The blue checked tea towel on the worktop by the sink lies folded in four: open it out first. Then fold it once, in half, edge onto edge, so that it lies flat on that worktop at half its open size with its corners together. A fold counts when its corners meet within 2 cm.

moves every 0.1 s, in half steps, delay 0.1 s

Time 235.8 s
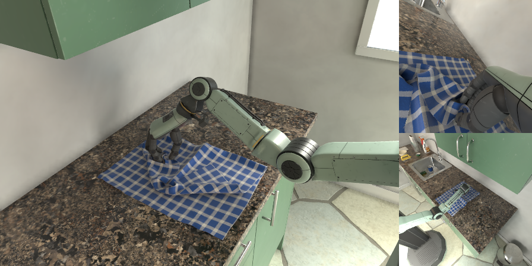C535 R465664458495600499401495488020t520537649i527576650m505577650r484575646e561637416

R494500499t500505500i500495500m500495500r500496500
R496502501500500503500t500504500m500495500r500495500
R494500499501500504500t500505500i500495500m500495500r500494500
R496502498501500504500t500505500i500495500m500495500r500494500
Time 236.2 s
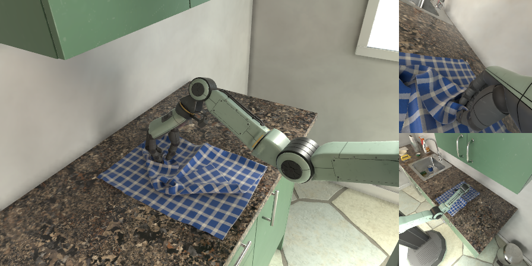C535 R464664458493600499401493488010t520542649i527571650m505571650r484570646e560637416

R496502498t500505500i500495500m500495500r500494500
Rt500506500i500494500m500495500r500494500
Rt500506500i500494500m500495500r500494500
Ri500493499m500494499
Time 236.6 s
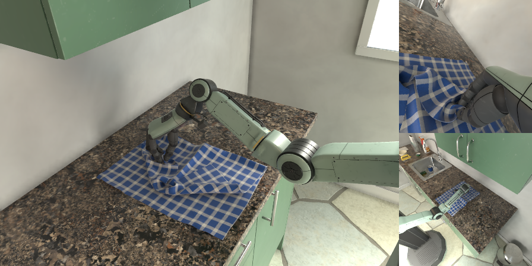C535 R463664458491600499401491488002t520545650i527566651m505565650r484562646e561638416

Rt500503498m500493499
Rt501519494i500488496m501495497
Rt503531488i499482493m501492495
Rt504541482i498477490m501491494
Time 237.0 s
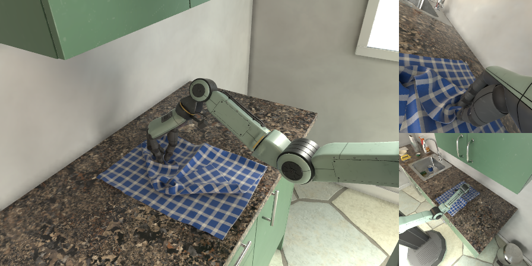C535 R463663458491600499401491488000t520544650i527564651m505561651r484558646e561638416

Ri498477490
Rt504539483
R500502500
hold
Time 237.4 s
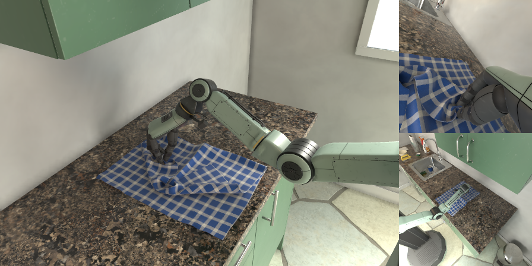C535 R463663457491600499401491488000t519547650i529565651m505563650r484558646e561638416

hold
R500500500
R497498500
R497494500
R497492500
R496488498
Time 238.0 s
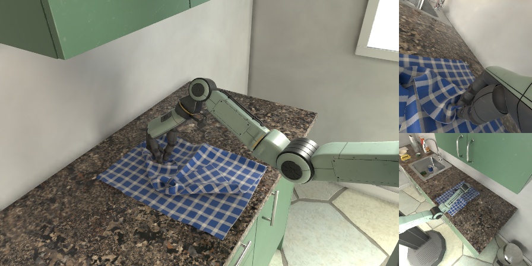C535 R463663457491600499401491488000t519547650i529565651m505563650r484558646e560637416

R496484498
R494482499
R493482498
R493482498
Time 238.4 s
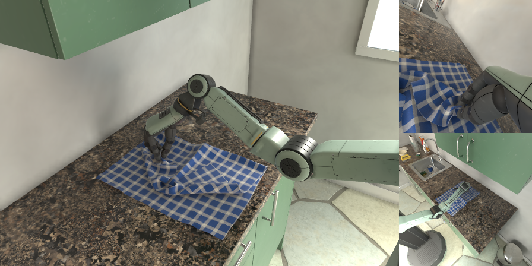C535 R462659457491600499401491488000t519547650i529565651m505563650r484558646e559635416

R493484498
R496484498
R496488498
R497492500
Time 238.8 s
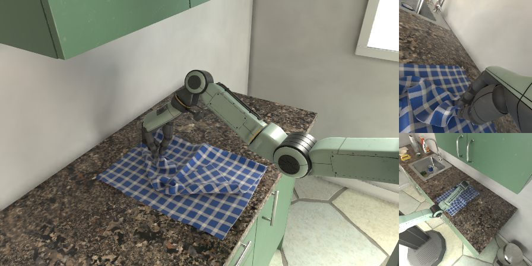C535 R460656457491600499401491488000t519547650i529565651m505563650r484558646e558633416

R499494498
R500496500
hold
hold
R494488499501498502500
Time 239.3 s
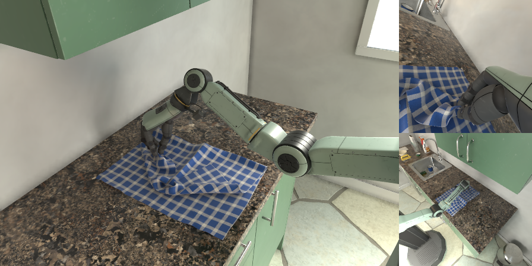C535 R460655457491600499401491488000t519547650i529565651m505563650r484558646e558632416

R488474497502498503500
R477460492505498506500
R469456491507496510500
R460458490509494513500
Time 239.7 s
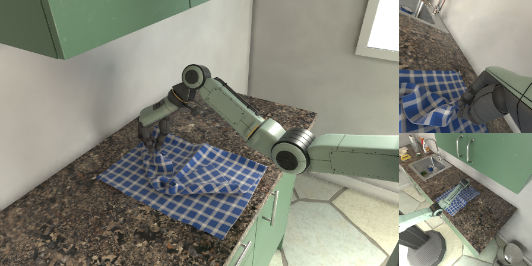C535 R457650456489599501402489486000t519547650i529565651m505563650r484558646e556629416

R453464487508494514500
R449476485508496514500
R447486485511496515500
R444502481511494515500
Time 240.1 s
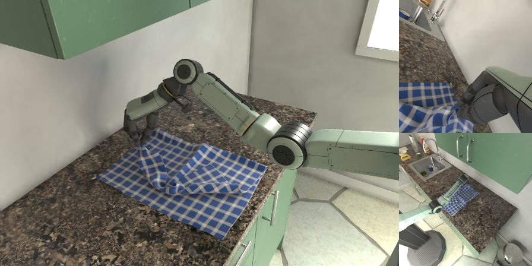C535 R446642454479598507404481482000t519547650i529565651m505563650r484558646e552623415

R444512481509494516500
R449526485509496516500
R457538485509496513500
R463548487508496511500
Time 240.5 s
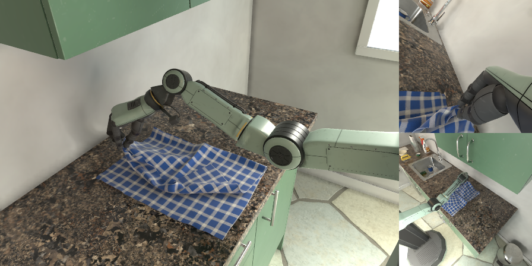C535 R434644450469594513407472476000t519547650i529565652m505563650r484558646e549621411

R470552490507496510500
R480548493505498506500
R488542494
R493530498501500504500
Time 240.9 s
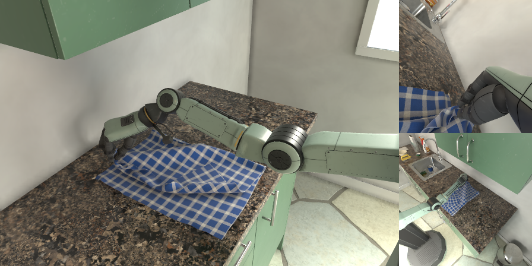C535 R427655448463591516409468472000t519547650i529565652m505563650r484558646e548622409

R496520498
R498510501
R500504500
hold
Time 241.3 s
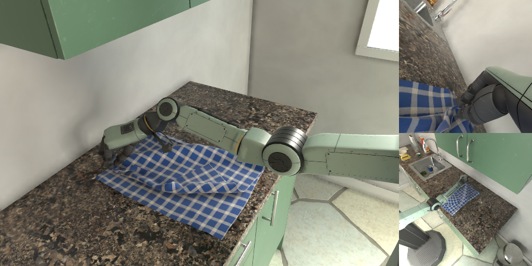C535 R425660448461591517410467472000t519547650i529565652m505563650r484558646e548622408

hold
hold
hold
R498508501
R500514503t504537483i497477490
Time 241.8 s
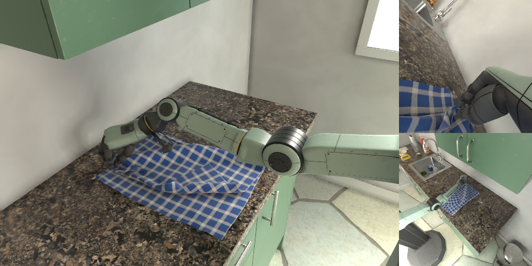C535 R425660448461591517410467472000t519547650i529565652m505563650r484558646e548623408

R500508503t503528488i498483493m501494496r500503500
Rt501509495i498499498m501502498r500508500
Rt500496499i498505499m500507500r500511500
Rt500494499i498508499m500507500r500508499
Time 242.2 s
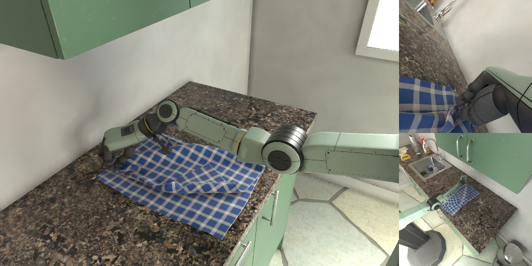C535 R425662448461591517410467472000t520548649i528567651m505565649r484563646e548622408

Rt500493501i499504499m500506501r500506500
Rt500496500m500503500
R500500500t500499500i500499499m500501500
Rt500499500i501500500m500501500r500502500
Rt500496500i500503500m500503500r500505500
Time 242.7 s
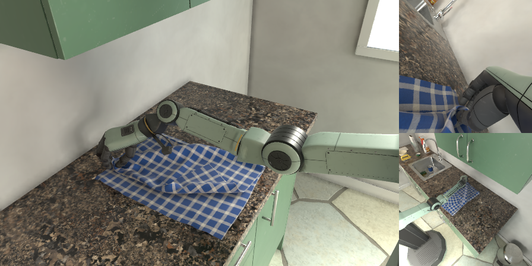C535 R425662448461591517410467472011t519541649i527571650m505571650r484571645e548622408

Rr500504500
hold
Ri500501500m500501500r500501500
R500496500t500497500i500503500m500504500r500503500
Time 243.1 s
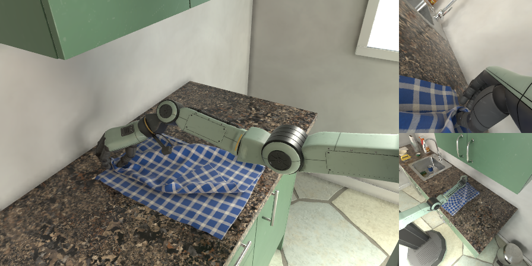C535 R425662448461591517410467472018t519538649i527574650m505574650r484575646e548622408

R500492500t500498500i500502500m500502500r500502500
R502480499t500495500i500505500m500505500r500505500
R503468500t500493500i500507500m500507500r500507500
R512458506498504497500
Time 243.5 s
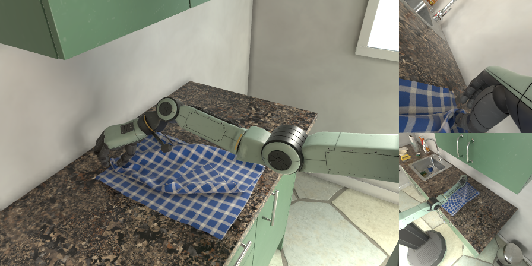C535 R425659448461591517410467472025t519534649i527578650m505578650r484579646e548621408

R525454514495508494500
R541466522491516487500
R553482528487520485500
R550492528488520487500
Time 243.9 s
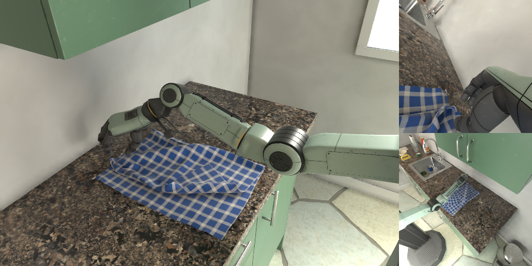C535 R432650452468594515406471482035t519529648i527583650m505584650r484584646e549623410

R542494524491516487500
R529494516493512490500
R520498510495508494500
R511500505
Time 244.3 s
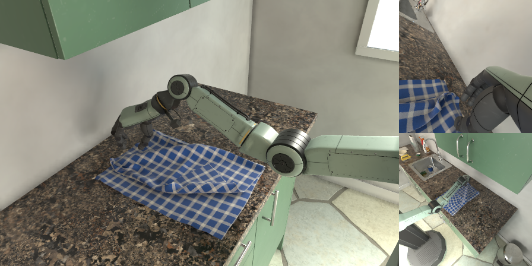C535 R441649456477597512403477494035t519529648i527583650m505584650r484584646e552627411

R503500500499502498500
hold
hold
R504502499498506497500t500498500i500502500m500501500r500502500
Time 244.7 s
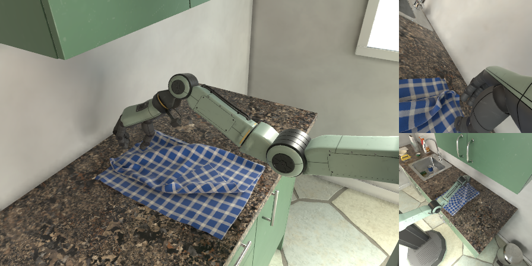C535 R442650457478597511402479496035t519529648i527583650m505584650r484584646e552627412

R509504499494512495500t500495500i500505500m500505500r500505500
R512508499491520494500t500491500i500508500m500508500r500508500
R514510499489528491500t501489500i500510500m500510500r500510500
R516512498487530489500t501489500i500511500m500511500r500511500
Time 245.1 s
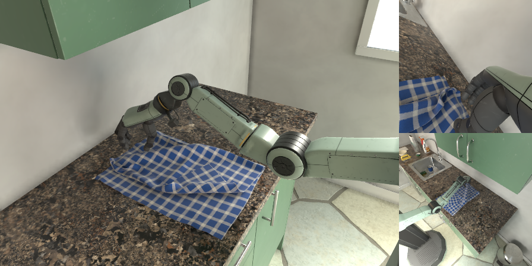C535 R444651456483598508402483509048t519523649i527589650m505590650r484590646e552628411

R516510498487528489500t500489500i500511500m500511500r500511500
R517512500487528489500t500489500i500511500m500511500r500511500
R514512499487530489500t500488500i500511500m500511500r500511500
R512514499489530491500t500488500i500511500m500511500r500511500
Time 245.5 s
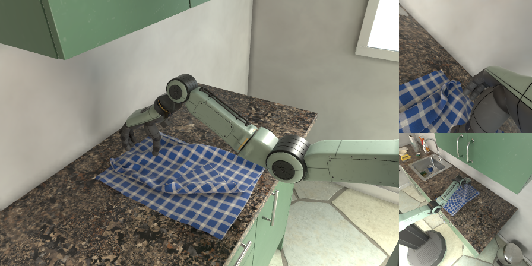C535 R448654456492600500406492532075t519509649i527603650m505603650r483604646e551630409

R510514497489526491500t500491500i500509500m500509500r500508500
R508524494491516494500i500505500
R505534494
R502534493
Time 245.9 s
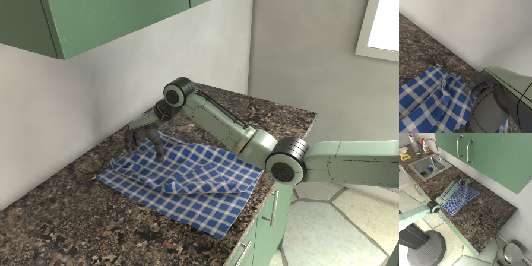C535 R450659455496600493412500547096t519499649i527613650m505614650r483614646e550630407

R499520496
R500510497
hold
hold
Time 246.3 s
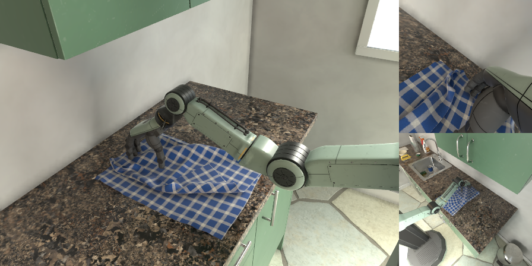C535 R450663454496600494412500547096t519498649i527614650m505614650r483614646e551633406

hold
R492498493
R485500483
R478500474501500502500
R472500466
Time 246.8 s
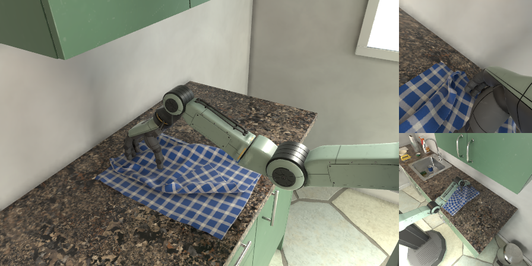C535 R448663452496600494412500547096t519498649i527614650m505614650r483614646e551632405

R472500461
R470500462
R468500464501500502500
R468498464
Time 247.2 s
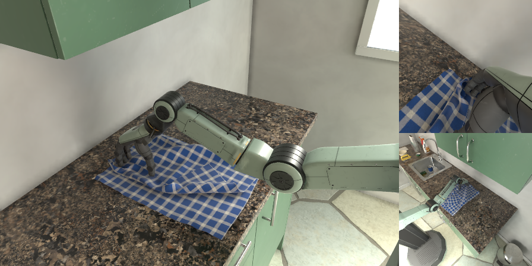C535 R442663445496600494412499547096t519498649i527614650m505614650r483614646e547630401

R470500462
R471500464
R470500465
R468500464
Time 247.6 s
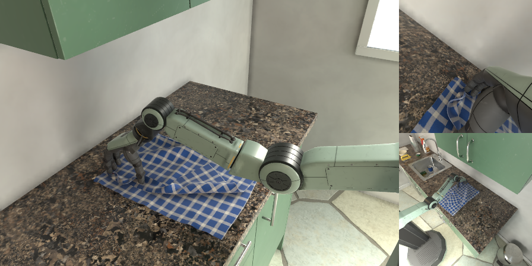C535 R435663437495600494412499547096t519498649i527614650m505614650r483614646e544626397

R468498464
R471494467
R484466475
R499440481
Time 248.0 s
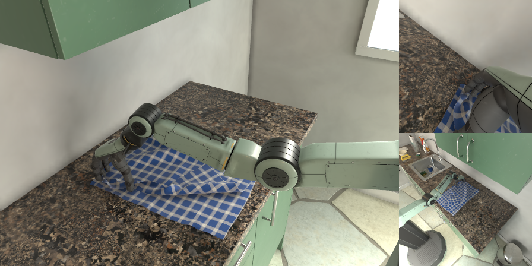C535 R428663429495600494412499547096t519498649i527614650m505614650r483614646e540619393

R513438488
R525452490
R524470492
R518480494
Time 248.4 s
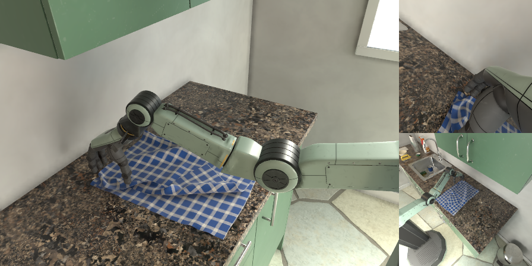C535 R430651426495600495412498547096t519498649i527614650m505614650r483614646e539621391

R510492497
hold
hold
R500498500
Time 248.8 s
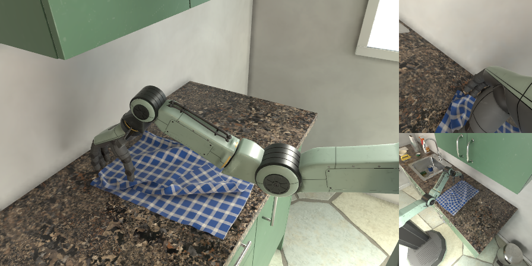C535 R433648425495600495412498547096t519498649i527614650m505614650r483614646e540623391

hold
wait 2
R500498500
hold
hold
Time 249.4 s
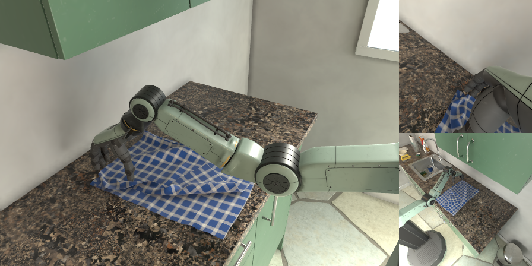C535 R433648425495600494412498547096t519498649i527614650m505614650r483614646e540622391

hold
R520498507502504499500t500504500i500497500m500497500r500497500
R541498515503510498500t500505500i500495500m500495500r500496500
R565500524502516496500t500505500r500496500
R581498530504522495500t500503500i500499500m500499500r500497500
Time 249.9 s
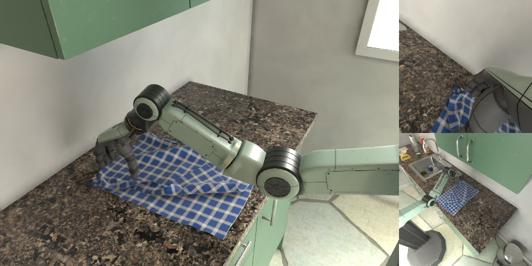C535 R437647427496600496413498550091t520501649i527611650m505612650r483611646e542627391

R591500533504524495500t500511501i500495501m500497500
R591502530502522493500t500501500i500499500m500499500
R591506530502522493500t500506500i500496500m500498500
R591508530502524493500t500495499i500501499
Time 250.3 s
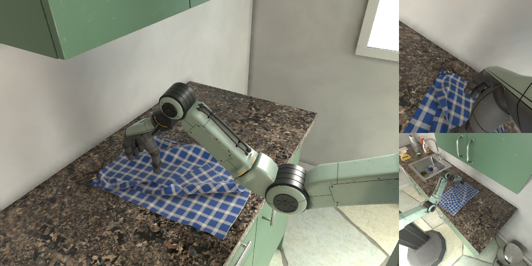C535 R456647433497600499423498564079t520509649i527606651m505608650r483609646e549641392

R593514526501524494500
R592516524499524496500t500496500i500502500
R592518524499524496500
R591518523500522497500
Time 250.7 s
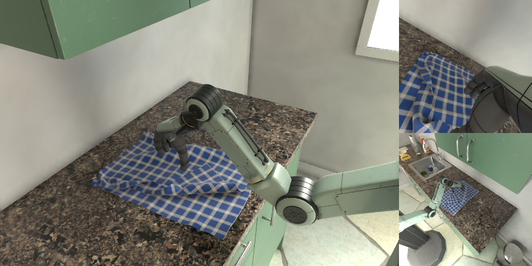C535 R476650439499600500436499577084t519505648i527607650m505608650r483609646e557652393

R579518519499520498500
R563514516498518497500
R548510512499512496500
R533508508500508497500
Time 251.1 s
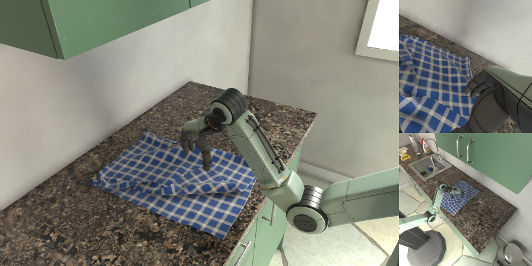C535 R493653443499600500448499586084t519505649i527608650m505608650r483609646e564660394

R517504503
hold
hold
hold
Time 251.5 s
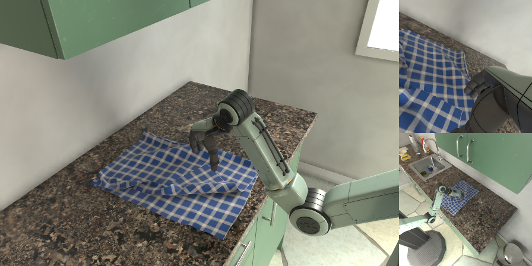C535 R498654444500600500451500587084t519505649i527608650m505608650r483609646e566662394

R500500500
hold
R500500500e503496498
Re506494498
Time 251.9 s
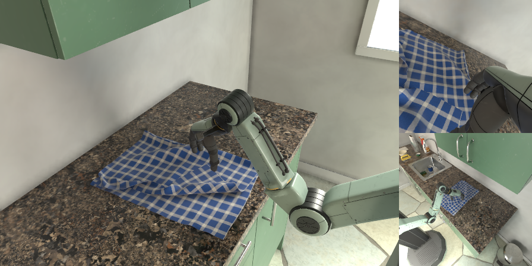C535 R498654444500600500451500587084t519505649i527608650m505608650r483609646e566662394

R500502500
Re508494497
Re511490495
Re511488495
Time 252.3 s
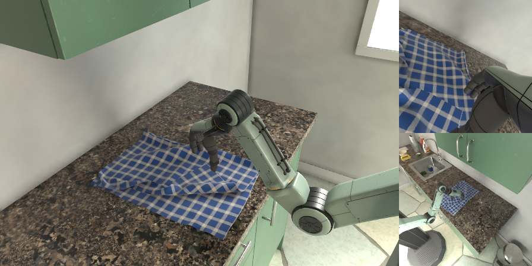C535 R497654444500600500451500587084t519505649i527608650m505608650r483609646e567661393

Re512488493
Re514486492
Re514484492
Re514484492
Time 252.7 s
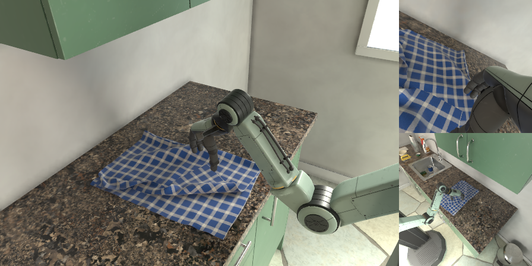C535 R497654444500600500451500587084t519505649i527608650m505608650r483609646e570658392

Re516482491
Re517480490
Re519478491
Re519478491
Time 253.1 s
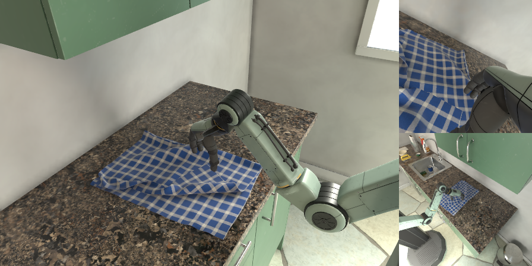C535 R497655444500600500451500587084t519505649i527608650m505608650r483609646e573654390

Re519478491
Re517476490
Re517474490
Re519474491
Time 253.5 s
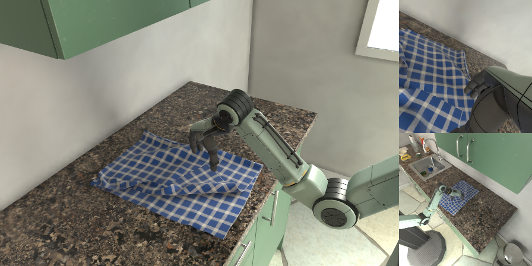C535 R497655444500600500451500587084t519505649i527608650m505608650r483609646e577648388

Re517474490
Re516474491
Re516474491
Re516472491
